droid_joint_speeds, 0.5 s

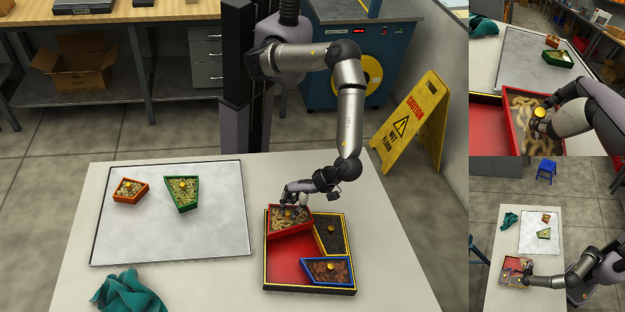R joints 119 -5 -41 87 -8 -60 158, 401 -456 88, 7 -48 -87, -98 -19 3, 6, tips 14 26 104, 13 51 105, 6 38 53, -9 36 47. Torso joints 729. Base. Camera 660 -978 894, -45 52 -72, 76 65 0

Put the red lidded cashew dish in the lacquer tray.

[-0.06, 0.01, 0.00, -0.02, 0.03, 0.03, 0.01, 1.00, 0.000, 0.000, 0.000, 0.000, 0.000, 0.000, 0.000, 0.000, 0.000, 0.000, 0.000, 0.000, 0.000, 0.000, 0.000, 0.000]
